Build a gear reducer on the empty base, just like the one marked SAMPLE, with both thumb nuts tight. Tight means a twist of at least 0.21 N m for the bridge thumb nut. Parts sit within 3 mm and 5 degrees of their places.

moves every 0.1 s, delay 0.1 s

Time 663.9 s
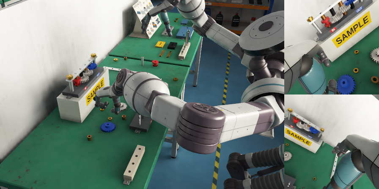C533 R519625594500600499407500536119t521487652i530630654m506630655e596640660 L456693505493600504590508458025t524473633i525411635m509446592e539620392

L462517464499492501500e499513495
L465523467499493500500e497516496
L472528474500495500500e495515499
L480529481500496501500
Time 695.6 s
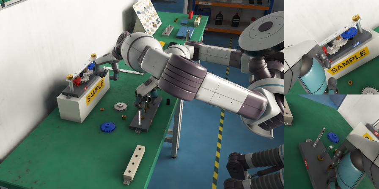C533 R503708537496600498407495462004t524540633i527573636m509556578e582678649 L457669543494600502595506469017t525468634i525416635m508445593e530599427

R500511499
R500507500
R500505500
hold
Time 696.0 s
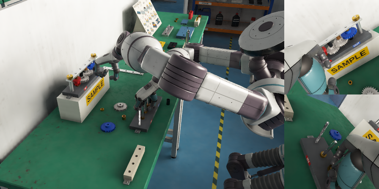C533 R503712537495600498407495462004t524540633i527573636m509556578e582680649 L457668543494600502595506469017t525468634i525416635m508445593e530599427

hold
R500500500
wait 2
R500501500t501508496i502491495
Rt500500501i500499500
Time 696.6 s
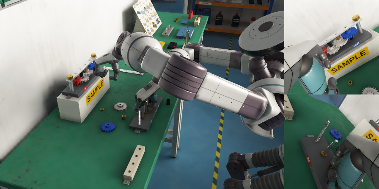C533 R503712537495600498407495462004t524540633i527573636m509556578e583680649 L457669543494600502595506469017t525468634i525416635m508445593e530599427

Rt500499500i500501500
hold
R500500500t500498500i500502500
R500498500t500498500
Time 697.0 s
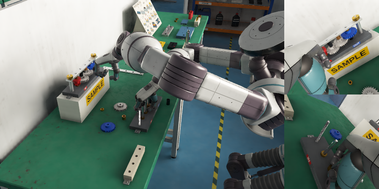C533 R503712537495600498407495462005t524539633i527574636m509556578e583680649 L457669543494600502595506469017t525468634i525416635m508445593e530599427

R500493500t500494501i499506500m500500501e498492499
R500487501t500492500i499509500m500499506
R501474504500501500500t500491500i498511499m500500507
R503465509500503500500t500490500i498511500m500500507
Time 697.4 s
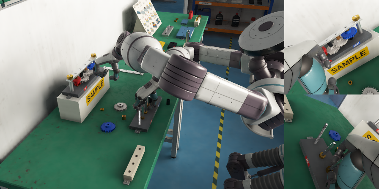C533 R503709537495600498407495463015t524532634i526581636m509555582e582678649 L457668543494600502595506469017t525468634i525416635m508445593e530599427

R508462521500506500500t499490504i498511501m500500507
R513466533501508500500t497492507i498509505m500499506e519477521 L500500500
R516474544500511500500t499496503m500499505e528481526
R517481548500512500500t500499501m500499503e533487528
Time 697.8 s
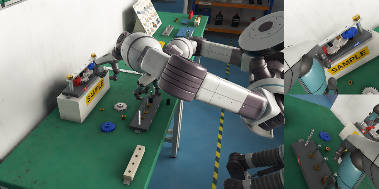C533 R507695547495600499405495471033t522521639i524594639m509555590e586671653 L457669543494600502595506469017t525468634i525416635m508445593e530599427

R519491550500513499500t500500499m500500502e536494527
R519494551501514499500e538495527
R519497551501514500500t501500500e539496524
R519499551500514500500t501500500e541497523
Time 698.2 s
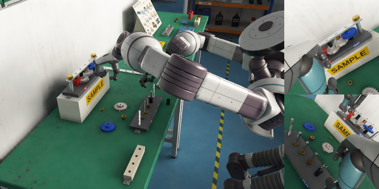C533 R515690569494600500401494492033t523521638i523595640m509554593e604667667 L457669543494600502595506469017t525468634i525416635m508445593e530599427

R519502551500514500500e542498521
R518504552500515499500e542500520
R518506551501514499500e542501518
R518510550501514499500e544501517
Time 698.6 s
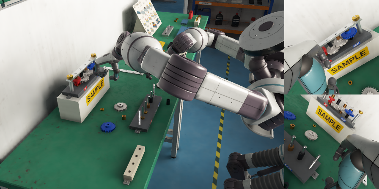C533 R523692590494600500401494512033t523521638i523595640m509554593e622667676 L457669543494600502595506469017t525468634i525416635m508445593e530599427

R518515548501513500500e544502514
R517521545500512500500e544505512
R513526536500509500500e536508508
R509528526501506500500e527508505
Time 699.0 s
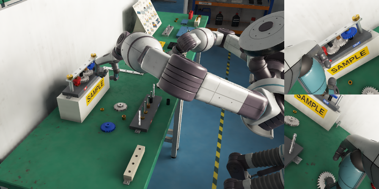C533 R529699608494600501404494528033t523521638i523595640m509554593e639669681 L457668543494600502595506469017t525468634i525416635m508445593e530599427

R505527513501503500500
R502522506
R501515502500501500500
R500509501
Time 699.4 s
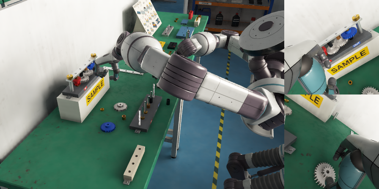C533 R531708612494600502405494530033t523521638i523595640m509554593e644671681 L457669543494600502595506469017t525468634i525416635m508445593e530599427

R500504500
hold
R500500499
hold
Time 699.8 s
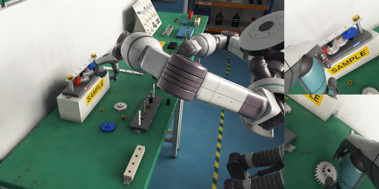C533 R531709612494600502405494531033t523521638i523595640m509554593e644672681 L457669543494600502595506469017t525468634i525416635m508445593e530599427

hold
R500505500t501503495i501497495
R500510500t501505495i501495495
R500513500
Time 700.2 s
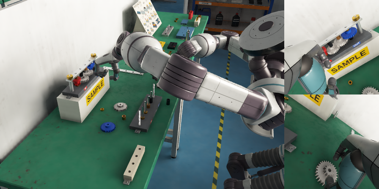C533 R531711612494600502405494531031t524523636i524593637m509554593e644672681 L457669543494600502595506469017t525468634i525416635m508445593e530599427

R500512501t500503499i501496499
R500510500i501495500
R500506500i501495500
Rt500502500i500495500
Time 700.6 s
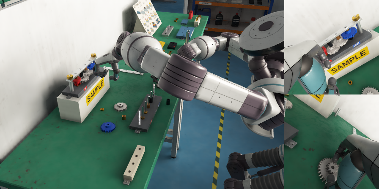C533 R531715612495600502405494531024t524526634i525587635m509554593e645675681 L457669543494600502595506469017t525468634i525416635m508445593e530599427

R500501500t500505500i500495500
Ri500495500
Rt500504500i501495500
Rt500501500i500500499
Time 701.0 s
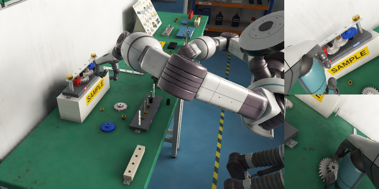C533 R531715612494600502405494531017t524531634i526582636m509554593e645675681 L457669543494600502595506469017t525468634i525416635m508446593e530599427

Rt500501499i500497498m500500499
Rt501505498i501493497m500499496
R500499500t501508497i502490497
R500496500m500500496
R500493500t500509497i501490497m500500496
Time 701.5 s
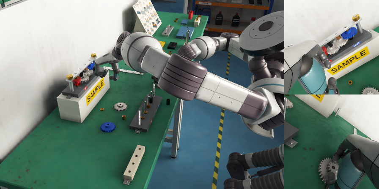C533 R531715612494600502405494531015t525532633i526580635m509554590e645675681 L457669543494600502595506469017t525468634i525416635m508445593e530599427

R500489500t500510497m500500496
R500486500m500500496
R500485500i502490496m500500496e498490501
R500488500e497492500
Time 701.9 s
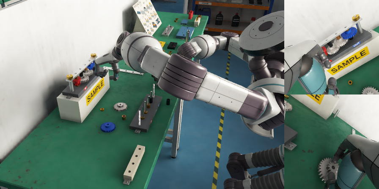C533 R531712612494600502405494531014t525533634i526580636m509554585e644674681 L457669543494600502595506469017t525468634i525416635m508445593e530599427

Rm500500496
R500498500500500499500
hold
Rm500502498
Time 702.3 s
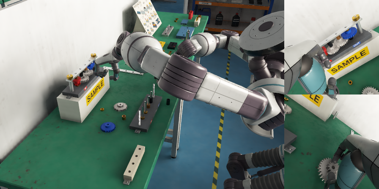C533 R531708612495600502405494531014t525533634i526580636m509554580e644672681 L457669543494600502595506469017t525468634i525416635m508445593e530599427

hold
R500494499
R499484498500499500500
R497473493500498500500
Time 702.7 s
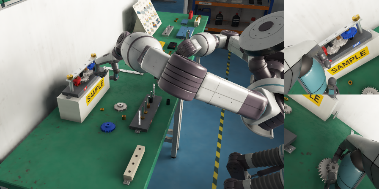C533 R531708612495600502405495531015t525533634i526580636m509556578e643671681 L457669543494600502595506469017t525468634i525416635m508445593e530599427

R494466486500496500500
R489465476500493500500e473487495
R484467466500491500500e463486492
R481472459500489500500
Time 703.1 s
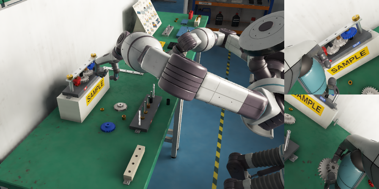C533 R528694605495600502403494524015t524533634i526580636m509556578e633666679 L457668543494600502595506469017t525468634i525416635m508445593e530599427

R480476456500488500500
R479480454500486500500
R479483453499486500500e457493482
R479486452499485500500e458492480
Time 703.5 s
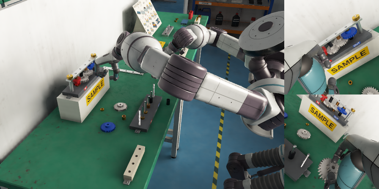C533 R520685590495600501401495509015t524533634i526580636m509556578e619664675 L457669543494600502595506469017t525468634i525416635m508445593e530599427

R478488452499485501500e459494478
R478490451500485501500e459497477
R478490451499486501500e460497475
R478491451499486500500e461499474
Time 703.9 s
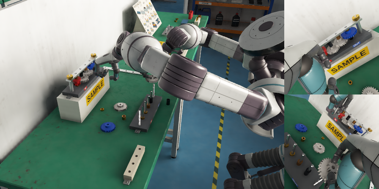C533 R511680567495600500401495486015t524533634i526580636m509556578e598661663 L457669543494600502595506469017t525468634i525416635m508445593e530599427

R477493452499487500500e462498472
R479496454499488501500e465498471
R482499459499491501500
R486502468499493501500
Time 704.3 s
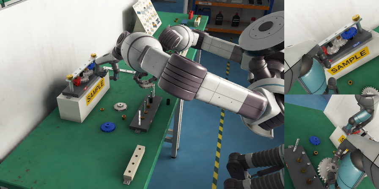C533 R503677550495600498405495470015t524533634i526580636m509556578e586660654 L457669543494600502595506469017t525468634i525416635m508445593e530599427

R490506478500495501500
R493508487
R497508493
R499505497499499500500
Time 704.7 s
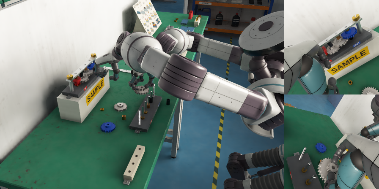C533 R498680540495600498407494463015t524533634i526580636m509556578e579661647 L457669543494600502595506469017t525468634i525416635m508445593e530599427

hold
hold
hold
R505506498
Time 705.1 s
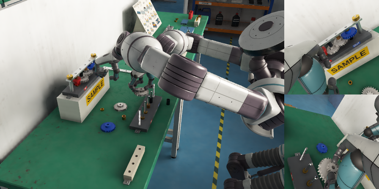C533 R498681539495600497408494462015t524533634i526580636m509556578e578663647 L457669543494600502595506469017t525468634i525416635m508445593e530599427

R509512495
R512518494
R511519494e503507503
R509518496
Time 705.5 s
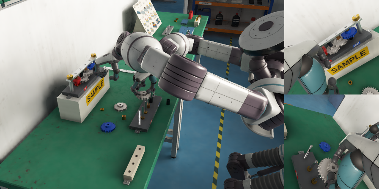C533 R501686537495600497408494462015t524533634i526580636m509556578e579665648 L457669543494600502595506469017t525468634i525416635m508445593e530599427

R505514498
R502509500
R501507500
R500505500
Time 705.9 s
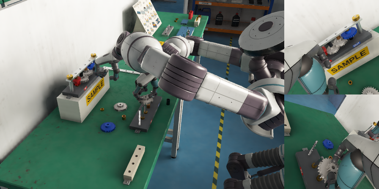C533 R503691537495600497408494462015t524533634i526580636m509556578e580668648 L457669543494600502595506469017t525468634i525416635m508445593e530599427

R500504500
R500503500
R500503500
hold
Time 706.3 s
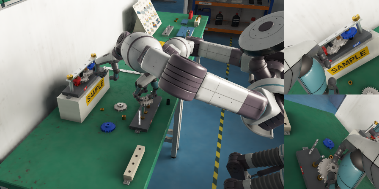C533 R503693537495600497408494462015t524533634i526580636m509556578e580669649 L457669543494600502595506469017t525468634i525416635m508445593e530599427

hold
hold
R500508500
R500516500
R500526500
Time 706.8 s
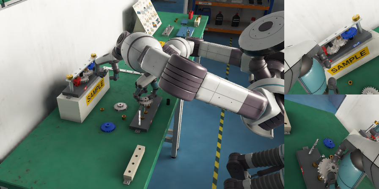C533 R503694537495600497408494462015t524533634i526580636m509556578e580670649 L457669543494600502595506469017t525468634i525416635m508445593e530599427

R500528500
R500525500e503512500
R500517500e502507500
R500509500e502504501
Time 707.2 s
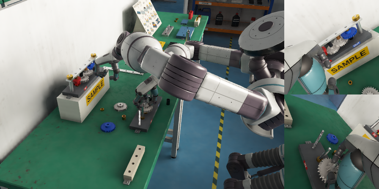C533 R503705537495600497407494462015t524533634i526580636m509556578e582676649 L457669543494600502595506469017t525468634i525416635m508445593e530599427

R500506500e501504500
R500504500e500502499
R500504500e500503499
Re500501500
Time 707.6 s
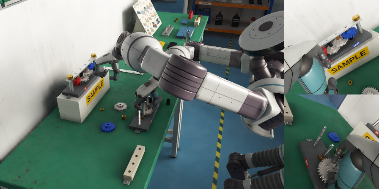C533 R503708537495600497408494462015t524533634i526580636m509556578e582677649 L457669543494600502595506469017t525468634i525416635m508445593e530599427

hold
hold
hold
R500501500t501505498i501495498
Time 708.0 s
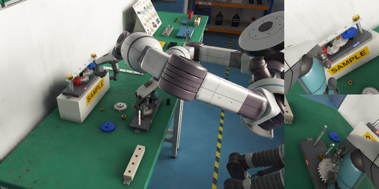C533 R503708536495600497408494462015t524533634i526580636m509556578e582678649 L457669543494600502595506469017t525468634i525416635m508445593e530599427

Rt501500500i500499500
Rt500499500i500501500
R500499500
R500494500t499499500i500501500
R500486500t500498500i500501500
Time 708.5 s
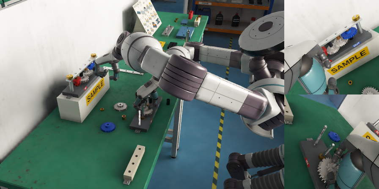C533 R503708537495600497408494462017t525532634i526582636m509556578e582678649 L457669543494600502595506469017t525468634i525416635m508445593e530599427

R500474500t500494500i500505499m500500501
R500462501500501500500t500491501i499509499m500499506
R501453507500502500500t498491505i498511502m500500507e498471502
R503452517500503500500t497494505i497509505m500500507e505469508
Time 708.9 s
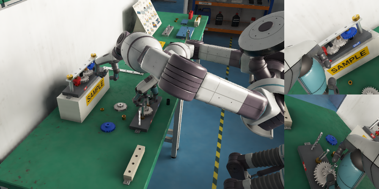C533 R503699537495600497407494463025t525526634i526587635m509556580e581673649 L457669543494600502595506469017t525468634i525416635m508445593e530599427

R505461534500504500500t499498503i498505504m500500507
R507475548500506499500t499500500m500499506
R507489557500507499500m500499505
R508497558500507499500m500499503e539498529
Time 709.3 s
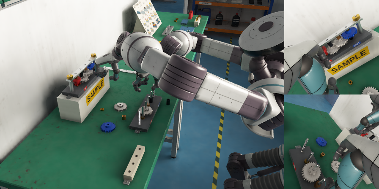C533 R505683548495600498405494468034t523521639i523596640m509555590e587664655 L457669543494600502595506469017t525468634i525416635m508445593e530599427

R508504558501507499500t501500500e542499529
R508506557501508500500
R508509557500509500500
R508510557500509500500
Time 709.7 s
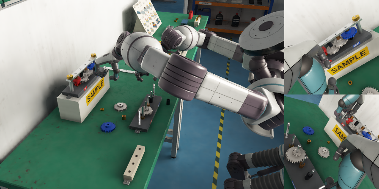C533 R509684575495600498402494480033t523521638i523596640m509554592e608666669 L457669543494600502595506469017t525468634i525416635m508445593e530599427

R508510558500509499500e542503520
R508511557501509499500e540501517
R508510557501509499500e541501516
R508509557501509500500e541501514
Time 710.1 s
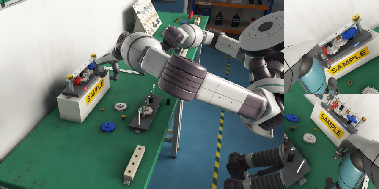C533 R511688595495600499401495491033t523521638i523596640m509554592e621667675 L457669543494600502595506469017t525468634i525416635m508445593e530599427

R508510557500509500500e540501512
R508511557500509500500e537501509
R508510557500509499500e535501508
R508509557501509500500e532500506
